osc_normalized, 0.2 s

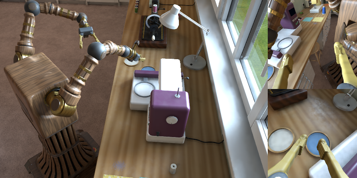R 683 -104 915, 74 7 -67, -1 -99 -12, 26. L 405 69 1058, -32 -86 -39, -95 31 8, 100. Camera -212 -1085 1954, 45 54 -71, 76 -65 0

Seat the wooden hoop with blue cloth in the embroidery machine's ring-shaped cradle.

[0.105, 0.097, -0.193, -0.139, 0.064, -0.135, 0.53, 0.000, 0.000, 0.000, 0.000, 0.000, 0.000, -1.00]
